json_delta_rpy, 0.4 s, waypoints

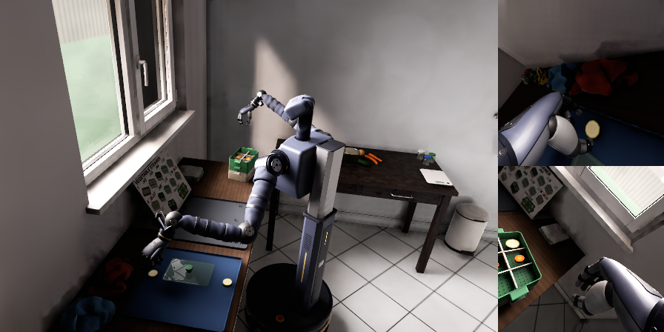R 706 -284 290, 0 0 -100, 61 79 0, 14, tips 15 32 125, 21 61 125, 4 61 126, -12 62 122, -28 63 109. L 194 799 60, 1 0 -100, -11 -99 0, 32, tips 15 -14 125, 15 -79 125, 6 -44 75, -10 -40 66, -22 -39 60. Base. Camera -829 1375 1119, 59 -67 -45, -73 -68 5

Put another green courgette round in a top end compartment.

{"right": {"position": {"x": 0.0, "y": -0.1, "z": -0.1}, "thumb": {"thumb_x": -0.1, "thumb_y": 0.4, "thumb_z": -0.5}, "middle": {"middle_x": 0.0, "middle_y": 0.2, "middle_z": 0.0}, "ring": {"ring_x": 0.0, "ring_y": -0.1, "ring_z": 0.0}, "little": {"little_x": 0.1, "little_y": 0.0, "little_z": 0.0}}, "left": {"position": {"x": 0.3, "y": -2.1, "z": -37.8}, "rotation": {"roll": -0.3, "pitch": 0.7, "yaw": 0.0}, "grip": 0.34, "thumb": {"thumb_x": 0.1, "thumb_y": -0.2, "thumb_z": -0.2}, "index": {"index_x": 0.0, "index_y": -0.4, "index_z": 0.0}, "middle": {"middle_x": 0.5, "middle_y": 0.0, "middle_z": -0.2}, "ring": {"ring_x": -0.1, "ring_y": -0.1, "ring_z": 0.4}, "little": {"little_x": 0.2, "little_y": -0.1, "little_z": 0.0}}}
